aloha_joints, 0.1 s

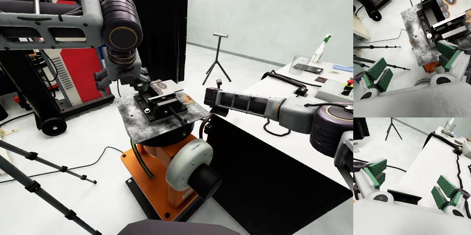R joints 91 20 -108 64 -150 66 97, 877 -213 38, 80 -43 -42, -48 -88 0, 112. L joints 140 44 -116 117 91 -91 -87, 544 207 246, 48 31 -82, 49 -87 -5, 112. Torso joints 280. Camera 113 7 468, 79 5 -62, 7 -100 0
[2.449, 0.771, -2.016, 2.043, 1.589, -1.583, -1.523, 1.00, 1.591, 0.355, -1.887, 1.117, -2.624, 1.158, 1.692, 1.00, 0.280]

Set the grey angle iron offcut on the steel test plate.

[2.448, 0.766, -2.014, 2.040, 1.590, -1.584, -1.521, 1.00, 1.592, 0.358, -1.887, 1.122, -2.625, 1.159, 1.693, 1.00, 0.280]
